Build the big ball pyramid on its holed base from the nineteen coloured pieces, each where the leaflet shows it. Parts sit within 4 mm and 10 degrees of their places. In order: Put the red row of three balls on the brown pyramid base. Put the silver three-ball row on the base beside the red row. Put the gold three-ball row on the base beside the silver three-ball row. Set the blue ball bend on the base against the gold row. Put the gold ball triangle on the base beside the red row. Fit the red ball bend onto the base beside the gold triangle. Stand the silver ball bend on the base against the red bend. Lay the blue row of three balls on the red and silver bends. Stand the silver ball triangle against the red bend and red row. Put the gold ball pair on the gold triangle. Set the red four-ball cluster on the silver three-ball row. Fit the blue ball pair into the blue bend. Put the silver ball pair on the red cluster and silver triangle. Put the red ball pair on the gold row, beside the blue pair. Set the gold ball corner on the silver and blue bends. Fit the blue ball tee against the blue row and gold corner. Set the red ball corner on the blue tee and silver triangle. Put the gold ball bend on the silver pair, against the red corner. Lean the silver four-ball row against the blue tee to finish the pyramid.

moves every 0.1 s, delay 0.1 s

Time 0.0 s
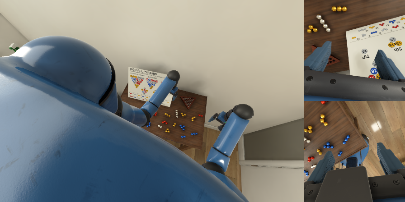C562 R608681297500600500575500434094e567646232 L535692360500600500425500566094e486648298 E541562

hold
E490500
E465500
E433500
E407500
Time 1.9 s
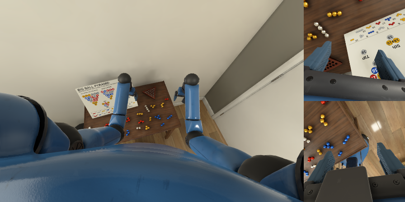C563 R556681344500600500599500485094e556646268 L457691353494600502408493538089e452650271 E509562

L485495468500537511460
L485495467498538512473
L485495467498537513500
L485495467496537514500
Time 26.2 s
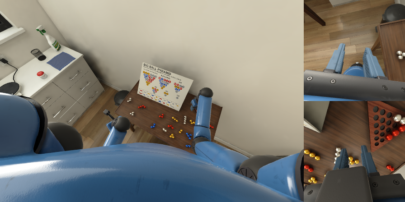C562 R579705335501600500595499530030e560650256 L433682302446580527570525566040e433643213 E509562

R446504481500474500500
R449509481500475500500
R454515482500477501500
R466520487499483501500
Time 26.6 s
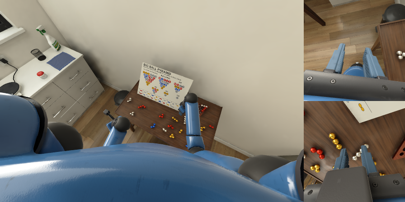C562 R559707328501600501579499561030e556652248 L433682302446580527570525567040e433643213 E509562

R477523491499488501500
R488519496500494501500
R496513498
R499506499500499500500
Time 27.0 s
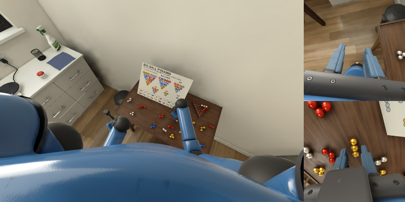C562 R548717324500600500566500575030e555652244 L433682302446580527570525566040e433643213 E509562

hold
R500500500
hold
R500501500
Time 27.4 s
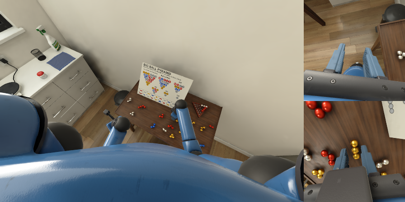C562 R548718324500600500565500576030e555652245 L433682302446580527570525566040e433643213 E509562

R500506501500502500500
R501511501
R501514500500501500500
R501514500
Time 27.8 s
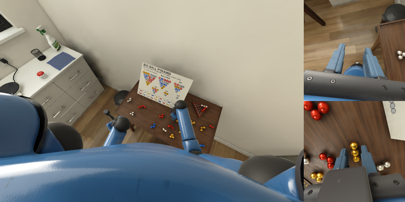C562 R548721324500600500567500575030e555652245 L433682302446580527570525566040e433643213 E509562

R501510500501501500500
R500506500
hold
hold
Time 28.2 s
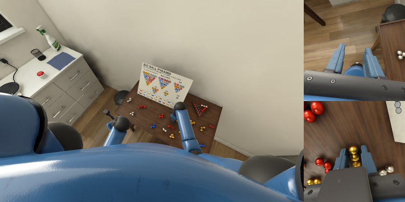C562 R548725324500600501567499574030e555652245 L433682302446580527570525566040e433643213 E509562

R500500500500500500470
hold
hold
hold
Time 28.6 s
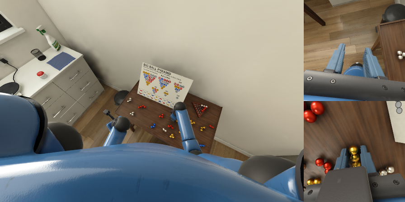C562 R548725324500600501567499574020e555652245 L433682302446580527570525566040e433643213 E509562

hold
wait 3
R500492500
R502484500500499500500
R513477504499497501500
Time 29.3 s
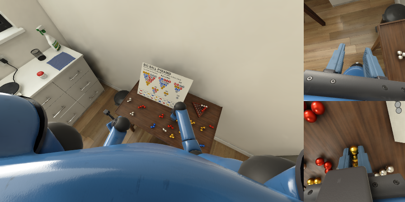C562 R548724324500600501567499574018e555652245 L433682302446580527570525566040e433643213 E509562

R526473509498494501500
R538475515498491500500
R547481520499490500500
R550487524499489500500
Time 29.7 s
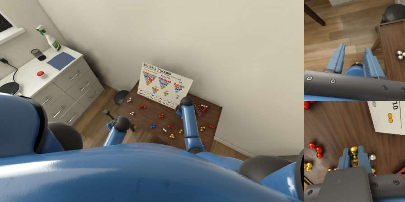C562 R559713328499600499561501580018e557652249 L433682302446580527570525566040e433643213 E509562

R550492525499487499500
R549496528500487499500
R547500531501487499500
R542505532502488499500
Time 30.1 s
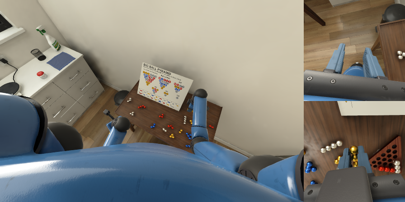C562 R581710339499600498545502589018e563648263 L433682302446580527570525566040e433643213 E509562

R537509533502491499500
R528511529501495499500
R518512522501498500500
R510512513
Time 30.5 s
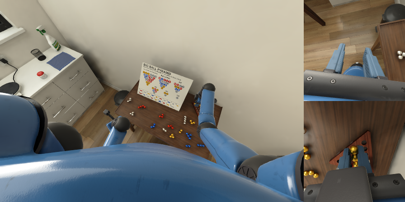C562 R598714354500600499532501595018e573637282 L433682301446580527570525566040e433643213 E509562

R504510506
R501506501
R500501500
hold
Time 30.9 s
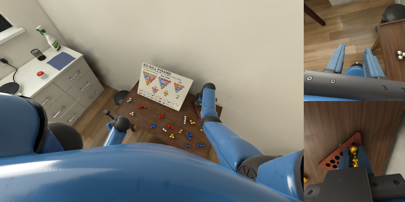C562 R600718356499600500532500595018e574635284 L433682302446580527570525566040e433643213 E509562

hold
R499505500
R498509500500499500500
R500508501
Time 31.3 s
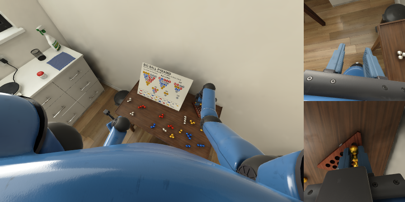C562 R600719356500600500531500595018e574635285 L433682302446580527570525566040e433643213 E509562

R501505501
R501503500
R501502500500500500514
R501501500500500500506
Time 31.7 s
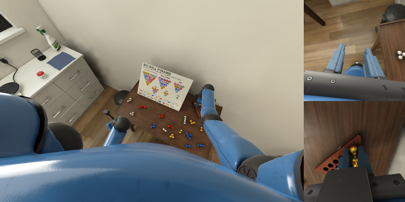C562 R600722357499600500531500595018e575634287 L433682302446580527570525566040e433643213 E509562

hold
hold
hold
hold
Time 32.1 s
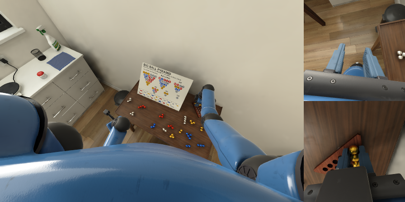C562 R600722357500600500531500595024e575633287 L433682302446580527570525566040e433643213 E509562

hold
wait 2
R499493500
R498485498500499500506
R492477491500495499500
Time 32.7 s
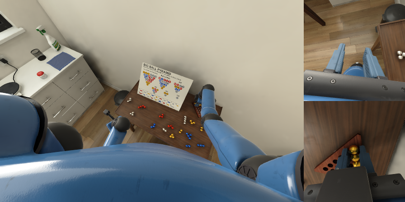C562 R600721357499600500531500595024e575634286 L433682302446580527570525566040e433643213 E509562

R483472482500490498500
R473474477500483499500
R466478474500476499500
R462484475499473499500
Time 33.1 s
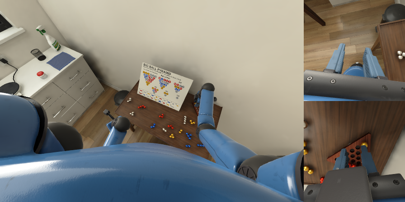C562 R591709349501600501511499599030e566645270 L433682302446580527570525567040e433643213 E509562

R460489478498471500500
R457492479498470500500
R456494479498471499500
R455496480497471499500
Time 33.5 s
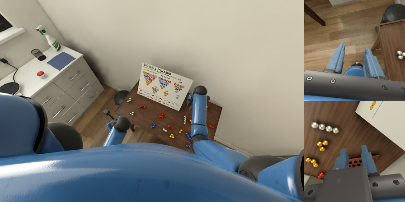C562 R575704340503600500473501596030e560649261 L433682302446580527570525566040e433643213 E509562

R455497482496472499500
R455499483496473498500
R454501483497474498500
R453504484496475499500
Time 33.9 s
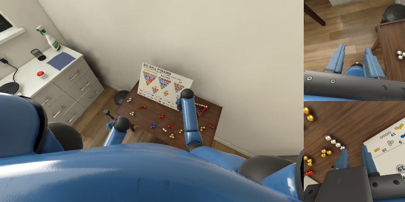C562 R553703331507600497431507572030e554651253 L433682302446580527570525567040e433643213 E509562

R454505485496475498500
R455506485496476498500
R454507484495476499500
R453508485495476499500
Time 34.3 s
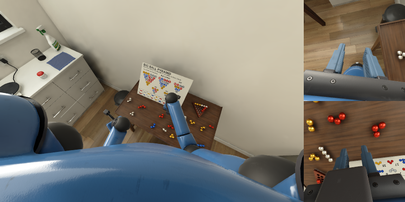C562 R535705325512599495412513545030e551651251 L433682302446580527570525566040e433643213 E509562

R453510486496476499500
R456512488496477500500
R461515489496478500500
R471517491497481501500
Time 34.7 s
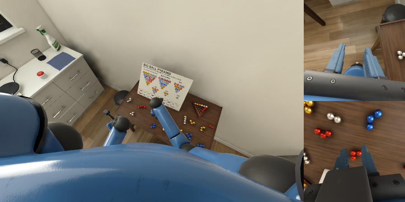C562 R514709318516598493402517509030e545650253 L433682302446580527570525566040e433643213 E509562

R481517493498485502500
R491514495499491502500
R498510497500496501500
R500505499
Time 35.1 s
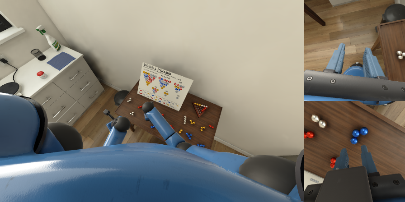C562 R505716315517598494402516485030e542649254 L433682302446580527570525566040e433643213 E509562

hold
hold
hold
R501505500500502501500
R503511500500503501500
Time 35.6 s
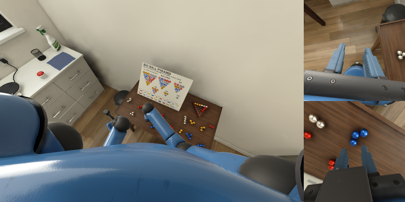C562 R505718315517598494402515484030e542649254 L433682302446580527570525566040e433643213 E509562

R503514499500503500500
R502514500
R501510500
R501506500
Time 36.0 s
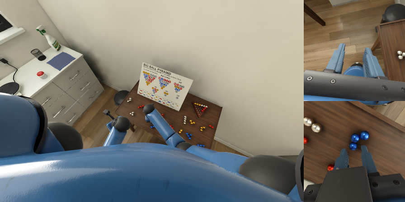C562 R506724315516599493402515488030e542649255 L433682302446580527570525566040e433643213 E509562

hold
hold
R500500500500500500470
hold
hold
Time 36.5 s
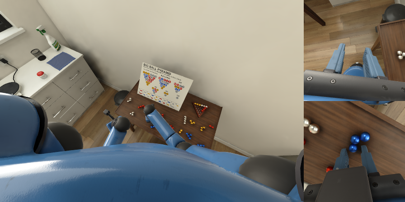C562 R506725315516599493402515488030e542649255 L433682302446580527570525566040e433643213 E509562

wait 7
R500500499
hold
hold
hold
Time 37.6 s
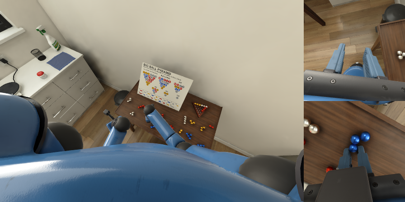C562 R506725315516599493402515488017e542649255 L433682302446580527570525566040e433643213 E509562

R501492499
R502484500501502500500
R506477504504511501500
R512473507506522502500
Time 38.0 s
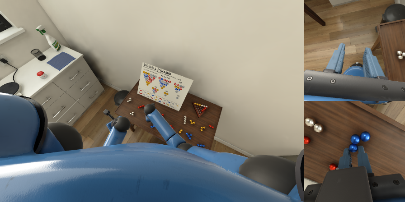C562 R508719315515599495401514496017e544650253 L433682302446580527570525566040e433643213 E509562

R519475508509531503500
R523481509510537504500
R524487510510540506500
R524490510510541507500
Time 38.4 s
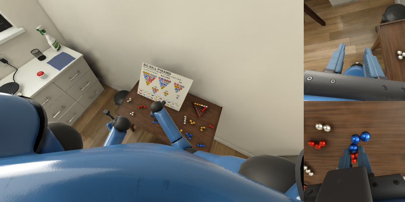C562 R517710319507600504413504549017e550652246 L433682302446580527570525566040e433643213 E509562

R525491509509542508500
R525492510509542509500
R524494510508541510500
R523495510506541512500
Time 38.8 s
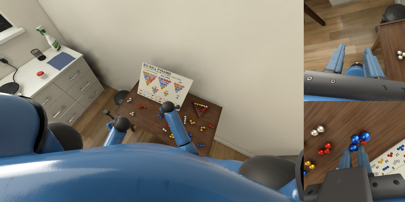C562 R527707323500599514454487588017e554652241 L433682302446580527570525566040e433643213 E509562

R523495510505541513500
R524495511505541514500
R524495510504540515500
R524495509503540516500
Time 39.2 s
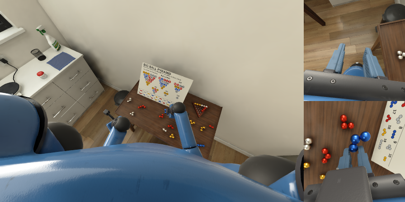C562 R538705328490596526526477594017e556653234 L433682302446580527570525566040e433643213 E509562

R524495509502540518500
R523494510501540519500
R523495510500539520500
R524496511500538520500
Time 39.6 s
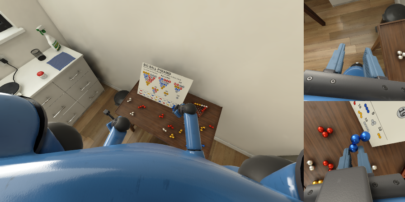C562 R548703332483592535575489565017e556653232 L433682302446580527570525566040e433643213 E509562

R525496510499537522500
R525496510498537523500
R524497510497536524500
R523498510496535525500
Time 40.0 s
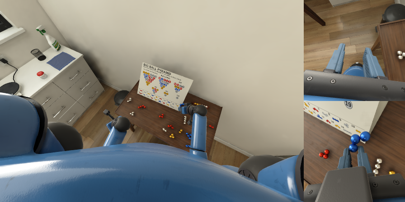C562 R559701337475585546597522513017e555653232 L433682302446580527570525566040e433643213 E509562

R524497510495535526500
R524497510495534527500
R524497509494533527500
R524497509493532528500
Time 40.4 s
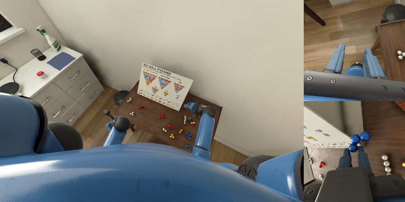C562 R569700341468577555573557462017e556653235 L433682302446580527570525566040e433643213 E509562

R524498510493530529500
R524499510493529531500
R524498510492529531500
R524499510490528532500
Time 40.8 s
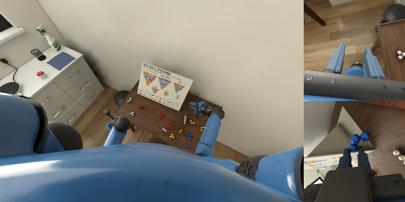C562 R580700345461567563516572433017e560652241 L433682302446580527570525566040e433643213 E509562

R525500510489526533500
R525501510489525533500
R525504510489524534500
R524506509489523534500
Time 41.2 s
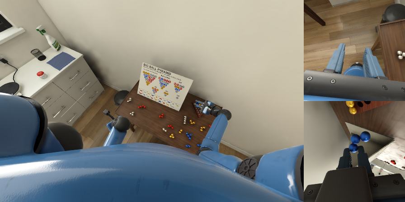C562 R591700350456556570453552428017e567651248 L433682302446580527570525566040e433643213 E509562

R523508508489521533500
R521510507489518530500
R517513505491513524500
R511516504494509517500
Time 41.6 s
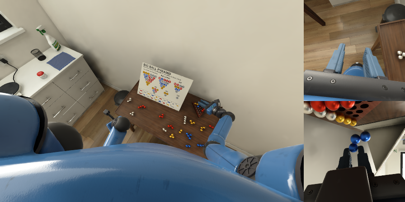C562 R601704354452545575418508443017e576648256 L433682302446580527570525566040e433643213 E509562

R506514502496505510500
R502510501498502504500
R500505500
hold
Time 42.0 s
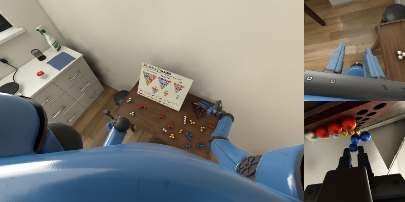C562 R603710354451543576415494448017e583644261 L433682302446580527570525566040e433643213 E509562

hold
R500504501
R500509501500499500500
R500509501
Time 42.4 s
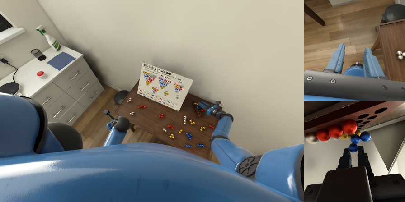C562 R603712355451543576415495448017e585643263 L433682302446580527570525566040e433643213 E509562

R500506502
R500503501
R500501500
R500500500
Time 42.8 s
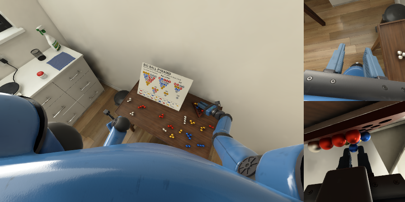C562 R603714355451543576415494448017e587642265 L433682302446580527570525566040e433643213 E509562

hold
R500500500
hold
R500500500500500501515
R500500500500500501506
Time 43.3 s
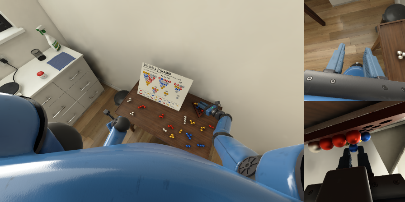C562 R603714355451543576415495448017e587641265 L433682302446580527570525566040e433643213 E509562

hold
hold
hold
hold
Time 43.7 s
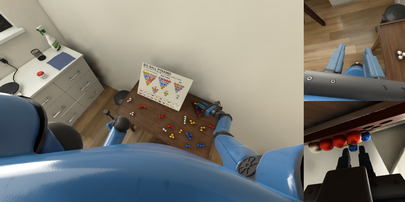C562 R603714356450542576415494448024e588641266 L433682302446580527570525566040e433643213 E509562

hold
hold
R503497495
R506493489499500499523
R504491481497500498500
